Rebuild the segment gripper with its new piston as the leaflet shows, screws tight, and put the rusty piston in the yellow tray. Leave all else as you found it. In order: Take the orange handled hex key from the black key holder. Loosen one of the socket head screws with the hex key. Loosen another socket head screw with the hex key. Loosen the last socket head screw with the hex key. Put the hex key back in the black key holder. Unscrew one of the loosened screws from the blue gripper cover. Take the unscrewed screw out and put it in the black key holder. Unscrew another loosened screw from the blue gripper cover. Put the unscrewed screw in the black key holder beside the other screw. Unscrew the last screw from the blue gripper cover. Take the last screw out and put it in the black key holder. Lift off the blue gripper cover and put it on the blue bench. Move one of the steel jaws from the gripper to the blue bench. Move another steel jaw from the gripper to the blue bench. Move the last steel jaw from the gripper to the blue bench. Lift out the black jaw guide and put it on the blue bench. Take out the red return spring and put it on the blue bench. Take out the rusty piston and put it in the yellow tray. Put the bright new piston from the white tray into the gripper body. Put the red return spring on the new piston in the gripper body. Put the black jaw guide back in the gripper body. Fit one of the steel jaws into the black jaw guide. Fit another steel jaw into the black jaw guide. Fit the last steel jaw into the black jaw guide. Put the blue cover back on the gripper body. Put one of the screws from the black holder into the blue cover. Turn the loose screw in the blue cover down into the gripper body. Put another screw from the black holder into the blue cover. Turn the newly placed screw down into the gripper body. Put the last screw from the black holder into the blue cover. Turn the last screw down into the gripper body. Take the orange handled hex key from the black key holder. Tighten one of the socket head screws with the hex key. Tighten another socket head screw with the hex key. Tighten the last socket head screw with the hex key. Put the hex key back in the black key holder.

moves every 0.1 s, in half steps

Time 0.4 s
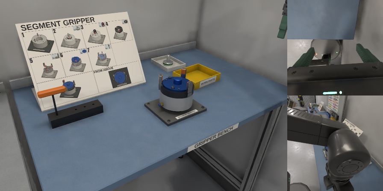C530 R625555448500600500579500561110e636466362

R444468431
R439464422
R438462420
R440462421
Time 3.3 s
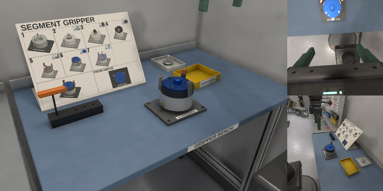C530 R544526398500600500583500555110e620465344

B509508496
R510498498
hold
hold
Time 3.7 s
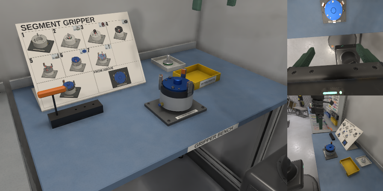C530 R543525399500600500584500555110e618465344

hold
hold
hold
R486518500500500500494
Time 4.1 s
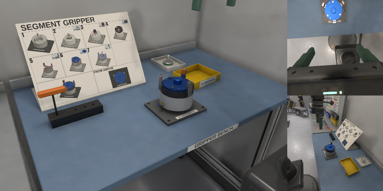C530 R543526399500600500584500555110e617465344

R469536501
R443546502
R422548501500500500504
R407548500
